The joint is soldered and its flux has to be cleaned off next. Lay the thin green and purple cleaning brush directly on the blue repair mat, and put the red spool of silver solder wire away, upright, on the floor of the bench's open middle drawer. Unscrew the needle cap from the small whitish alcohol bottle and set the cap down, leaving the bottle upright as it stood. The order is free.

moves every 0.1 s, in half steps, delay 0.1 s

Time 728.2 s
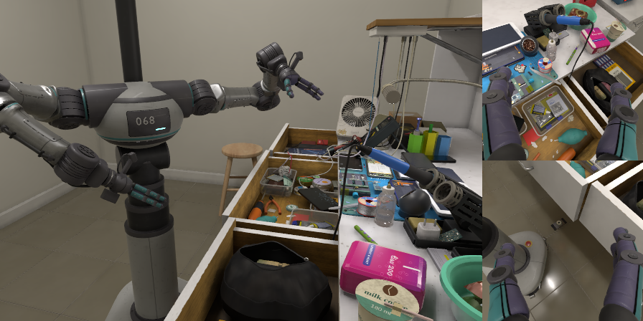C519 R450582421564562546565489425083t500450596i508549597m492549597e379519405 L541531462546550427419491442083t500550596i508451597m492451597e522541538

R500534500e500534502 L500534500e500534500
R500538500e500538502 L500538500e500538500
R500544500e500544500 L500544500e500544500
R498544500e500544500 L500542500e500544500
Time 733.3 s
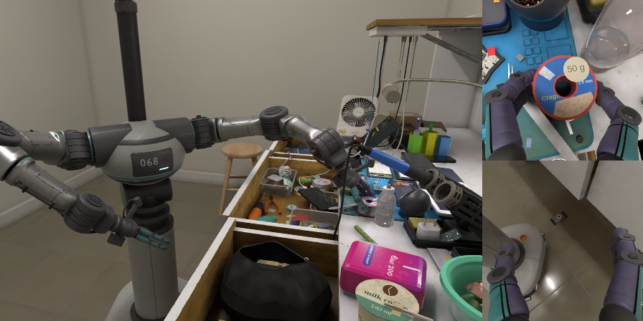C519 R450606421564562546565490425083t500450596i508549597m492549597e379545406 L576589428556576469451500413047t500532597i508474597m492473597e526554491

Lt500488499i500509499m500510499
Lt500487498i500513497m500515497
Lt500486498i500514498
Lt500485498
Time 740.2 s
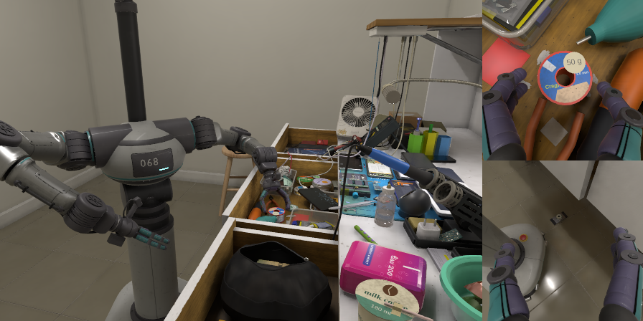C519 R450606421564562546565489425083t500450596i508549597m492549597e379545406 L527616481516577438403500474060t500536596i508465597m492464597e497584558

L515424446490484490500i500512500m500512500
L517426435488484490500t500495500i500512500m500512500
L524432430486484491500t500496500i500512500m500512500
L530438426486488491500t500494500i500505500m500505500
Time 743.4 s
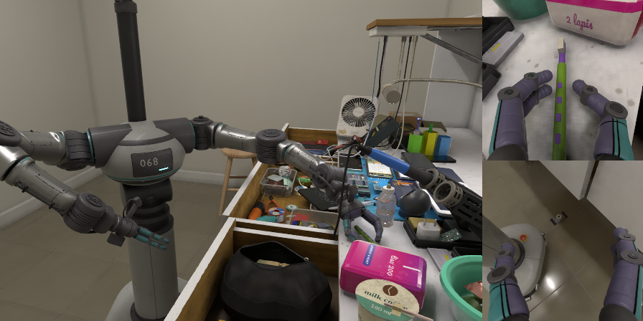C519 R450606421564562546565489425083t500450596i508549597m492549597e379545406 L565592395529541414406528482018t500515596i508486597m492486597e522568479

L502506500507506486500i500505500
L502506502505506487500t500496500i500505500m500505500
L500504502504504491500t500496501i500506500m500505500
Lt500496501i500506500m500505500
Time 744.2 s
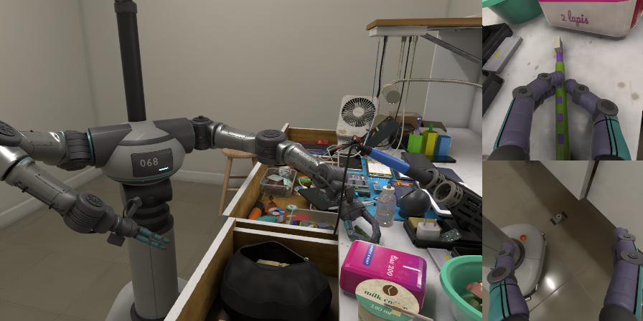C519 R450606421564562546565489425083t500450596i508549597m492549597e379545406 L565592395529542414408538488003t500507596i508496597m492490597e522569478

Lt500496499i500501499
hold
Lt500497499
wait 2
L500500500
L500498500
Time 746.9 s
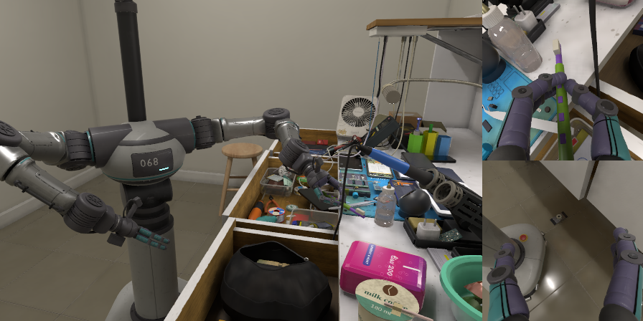C519 R450606421564562546565490425083t500450596i508549597m492549597e379545406 L557585425554543428417538460001t500507596i508498595m492491597e529559511

L488498519500464500500
L487498517498464500500
L487500517500464500500
L491502514500464500500e499502467
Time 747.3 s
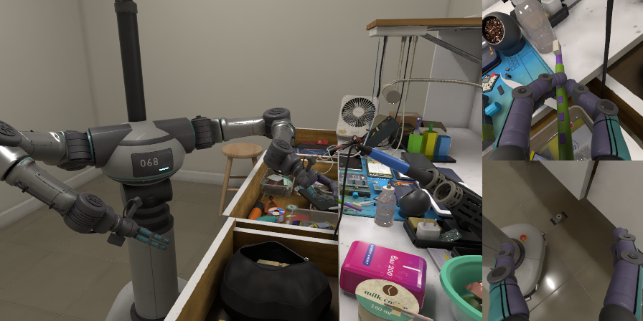C519 R450606421564562546565490425083t500450596i508549597m492549597e379545406 L554585429572543445430538439001t500507596i508498595m492491597e529558508

L499502506500464500500
L507500496500464500500
L512500489500464500500
L516502489500464500500
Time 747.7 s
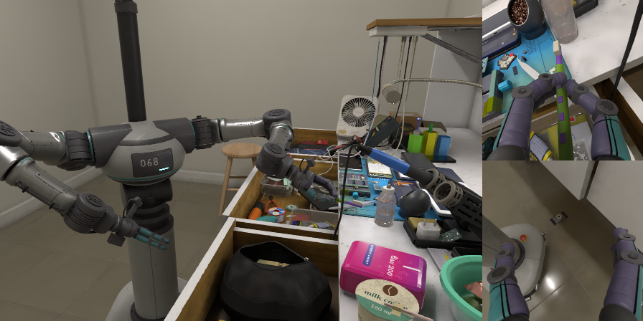C519 R450606421564562546565490425083t500450596i508549597m492549597e379545406 L555585430584543466450538422001t500507596i508498595m492491597e529558500

L518502486500464500500
L520502486500464500500
L526504486500468500500
L536506488500474500500
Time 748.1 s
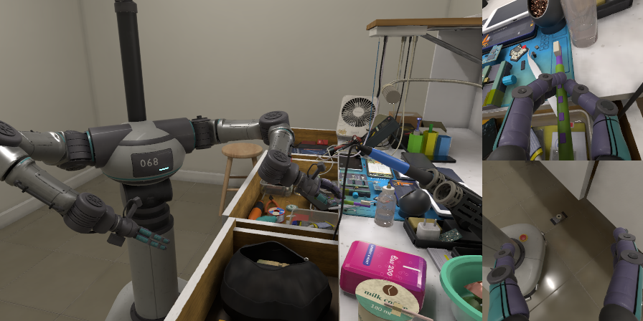C519 R450606420564562546565490425083t500450596i508549597m492549597e379545406 L559586428590543490472538412001t500507596i508498595m492491597e526557488

L547512492500486500500
L552514493500496500500
L544512495
L530508498
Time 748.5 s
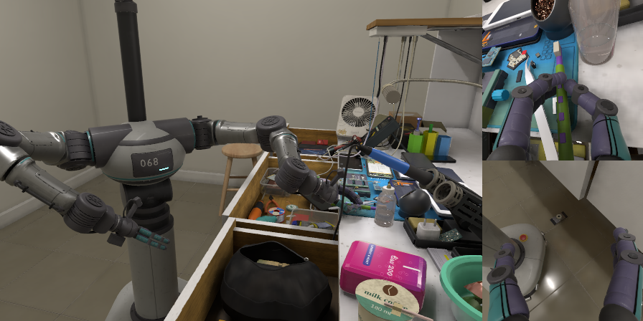C519 R450606421564562546565490425083t500450596i508549597m492549597e379545406 L569589426590543499481538409001t500507596i508498595m492491597e523560481

L515504501
L504500501
hold
hold
L504502497
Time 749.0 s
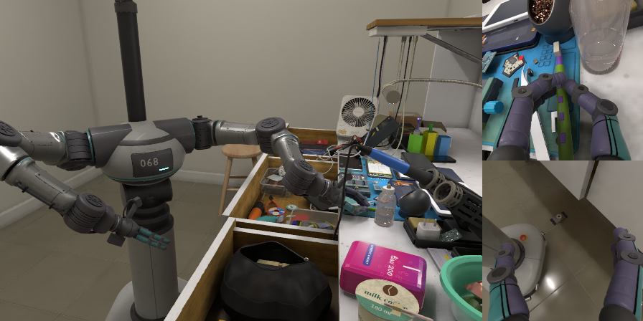C519 R450606421564562546565490425083t500450596i508549597m492549597e379545406 L572589426590543499481538409001t500507596i508498595m492491597e523561480

L507506496502500500500
L506508499
L504506499
L502504500
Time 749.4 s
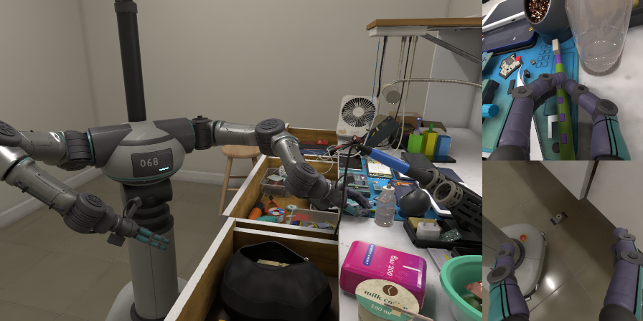C519 R450606421564562546565490425083t500450596i508549597m492549597e379545406 L573591425590543499481538410001t500507596i508498595m492491597e522562479

hold
hold
Lt500497499m500504499
Lt500499500m500501500
Lt500501500m500499500
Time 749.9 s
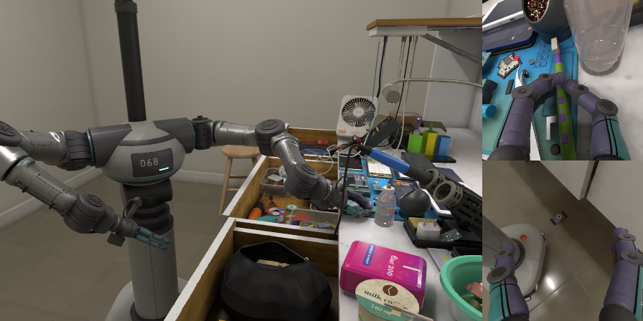C519 R450606421564562546565490425083t500450596i508549597m492549597e379545406 L574591425590543499481538410001t500507596i508498595m492491597e522562479

Li500499500
Lt500501500i500498500m500499500
Lt500501500m500499500
Lt500503500i500496500m500497500
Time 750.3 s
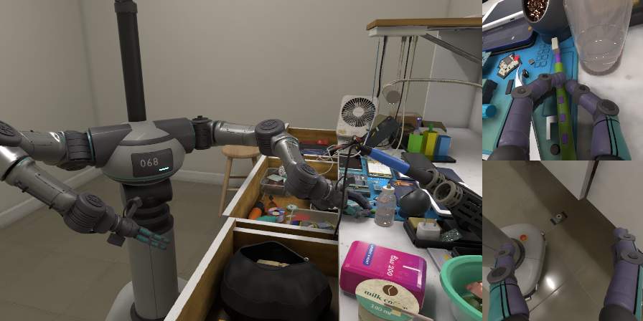C519 R450606421564562546565490425083t500450596i508549597m492549597e379545406 L574591425590543499481538410003t500508596i508497595m492489597e522562479

Lt500506500i500492501m500495500
Li500492501m500497499
Lt500506500m500500499
Lt500506501i500496501
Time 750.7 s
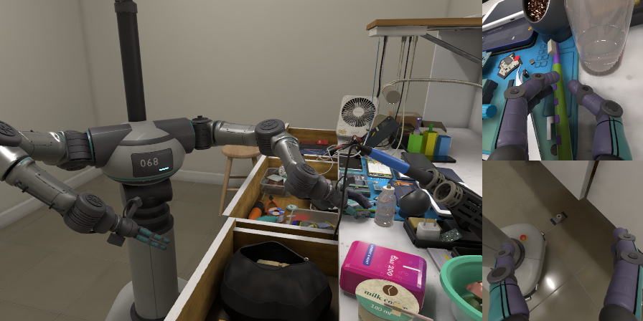C519 R450606421564562546565489425083t500450596i508549597m492549597e379545406 L574591425590543499481538410011t500510596i508491596m492486597e522562479

Lt500506501
Lt500506501
Lt500507501
hold
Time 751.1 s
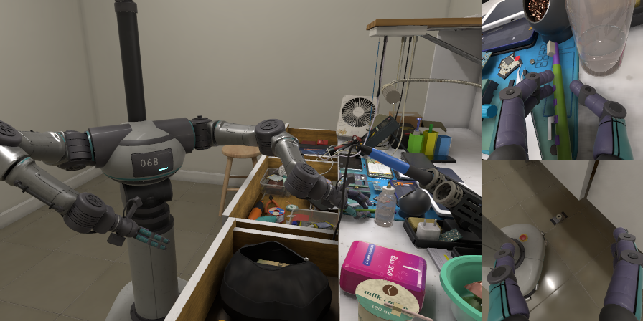C519 R450606421564562546565489425083t500450596i508549597m492549597e379545406 L574591425590543499481538410014t500512595i508487597m492487596e522562479

hold
Lt500507502
hold
L498498498
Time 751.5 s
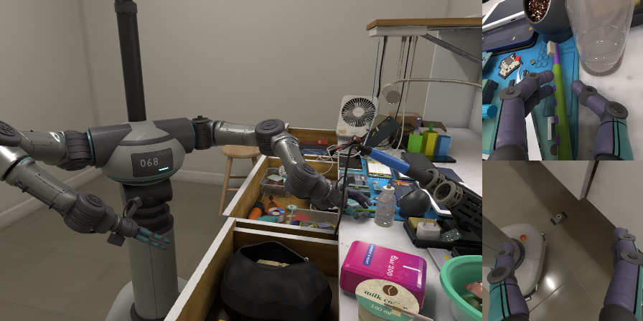C519 R450606421564562546565489425083t500450596i508549597m492549597e379545406 L574591425590543499481538410015t500513595i508487597m492487596e522562479

L490484500496502499500
L484470501491506496500t500505502
L482470504484514491500t500497500
L483482506477518488500t500495499
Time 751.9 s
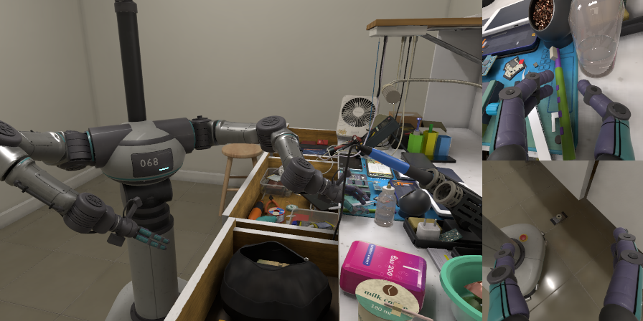C519 R450606420564562546565490425083t500450596i508549597m492549597e379545406 L571587425591540494478534409021t500519597i508487597m492487596e523560481

L483488506475520489500
L482488504475520489500
L484488503475520487500
L486492501475520487500
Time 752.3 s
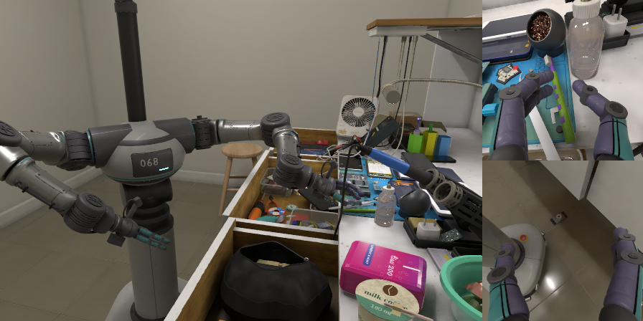C519 R450606421564562546565490425083t500450596i508549597m492549597e379545406 L567584426592529473467519408016t500514596i508487597m492487596e527559491

L493496495475520489500
L500500490477520488500
L502500489480518490500
L504500491482514491500
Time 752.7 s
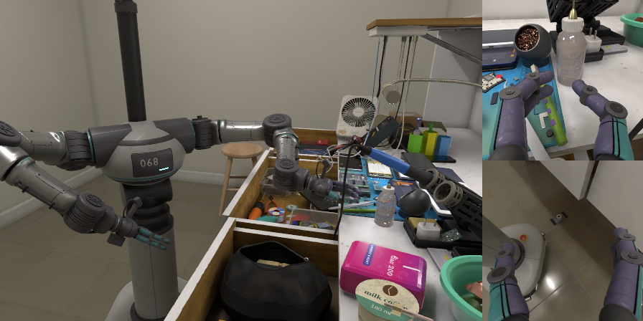C519 R450606421564562546565490425083t500450596i508549597m492549597e379545406 L566583424588515456454507411016t500514596i508487597m492487596e529561497

L502500491486512493500e502516510
L501502494489510494500
L501500496
hold
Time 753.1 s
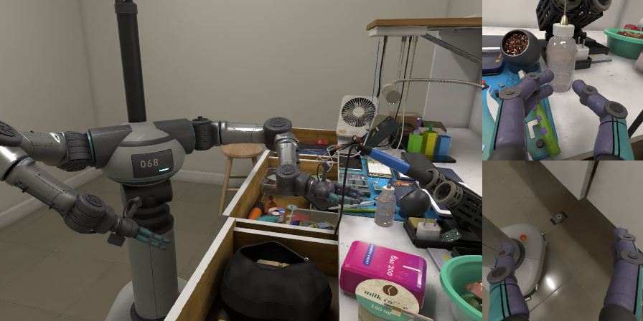C519 R450606421564562546565490425083t500450596i508549597m492549597e379546406 L567583422585505447447500415016t500514596i508487597m492487596e529564498

hold
hold
L509500496t500504500i500496500m500496500
L518500490t500507500i500492500m500492500
L522500489t500510500i500490500m500490500
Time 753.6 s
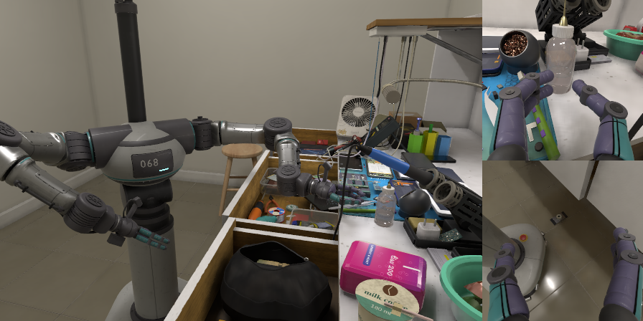C519 R450606421564562546565490425083t500450596i508549597m492549597e379546406 L567583422585505447447500415017t500515596i508486597m492486596e529565498

L520500490t500511500i500489500m500489500
L522500487t500511500i500488500m500488500
L522500487t500510500i500489500m500489500
L522500489
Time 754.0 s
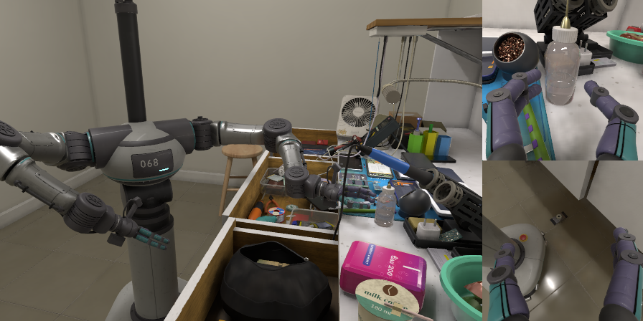C519 R450606421564562546565490425083t500450596i508549597m492549597e379546406 L572583419585505447447500415042t500527596i508474597m492474597e528565494

L520500490
L520500488
L520500488498502500500
hold
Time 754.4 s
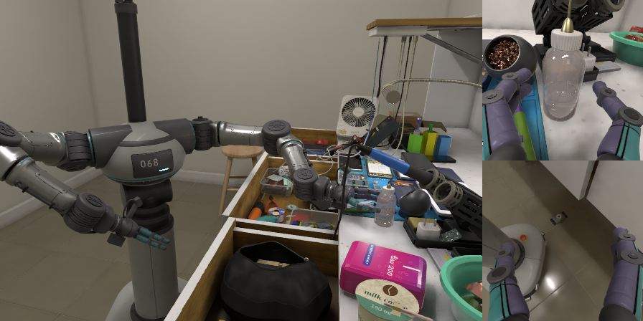C519 R450606421564562546565490425083t500450596i508549597m492549597e379546406 L577583417585506447447500415055t500533596i508467597m492467597e527565491

L504498499
hold
hold
Lt500497500i500501500m500502500
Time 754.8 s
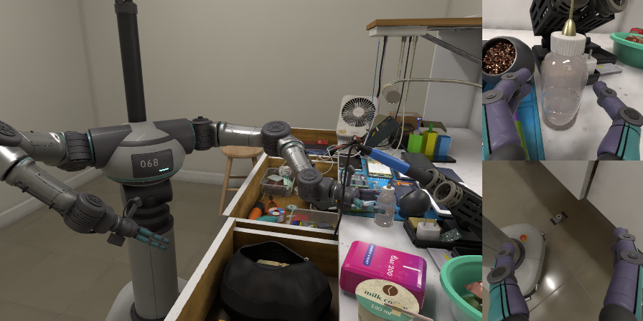C519 R450606421564562546565490425083t500450596i508549597m492549597e379546406 L579583416584505447447499415055t500533596i508467597m492467597e527566490

Lt500493500i500504500m500505500
Lt500494500m500505500
Lt500497500i500505500m500505500
Li500505500m500505500
Li500505500m500505500
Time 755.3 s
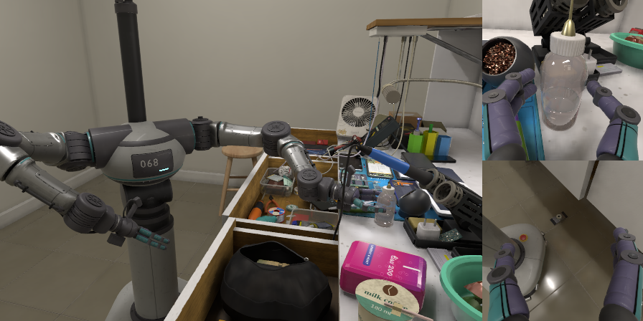C519 R450606421564562546565490425083t500450596i508549597m492549597e379546406 L579583416584505447447499415045t500528596i508471597m492472597e527566490

Lt500497500i500505500m500505500
Lt500495500i500505500m500505500
Lt500495500i500505500m500505500
Lt500495500i500505500m500505500
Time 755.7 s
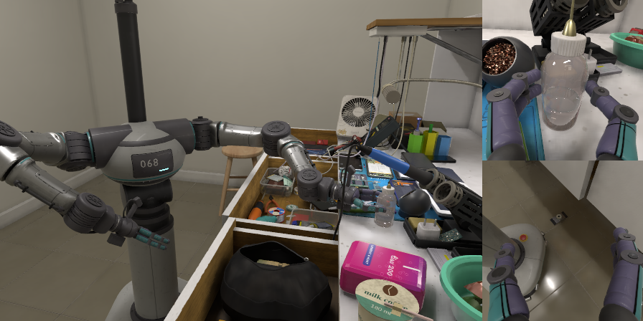C519 R450606421564562546565490425083t500450596i508549597m492549597e379546406 L579583416584505447447499415036t500525596i508477597m492477597e527566490

Lt500500499i500505500m500499500
Lt500492498i500506499m500506499
Lt500476491i500517494m500518494
Lt500465481i500527488m500528488
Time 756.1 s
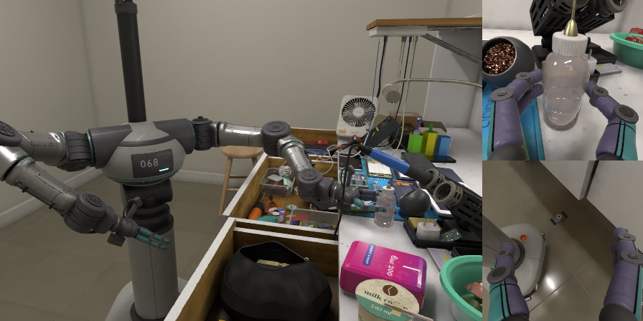C519 R450606421564562546565490425083t500450596i508549597m492549597e379546406 L579583416584505447447499415033t500524596i508479597m492479597e527566490

Lt500463477i500530485m500530486
R500498500t500502500i500499500m500499500 L498496500i500530485m500530486
R499490496501506496500t500505500i500495500m500495500 L493472504i500531485
R499480494504510491500t500508500i500492500m500492500 L484450510500502500500
